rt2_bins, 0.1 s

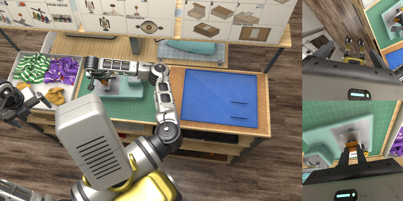R 534 -188 119, 15 -11 -98, 64 77 1, 23. L 386 118 422, 0 0 -100, 0 -100 0, 110. Base. Camera -152 -64 1236, 36 -20 -91, -60 -80 -7

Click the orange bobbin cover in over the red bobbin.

0 128 128 127 128 128 128 255 128 128 128 128 128 128 0 128 128 128
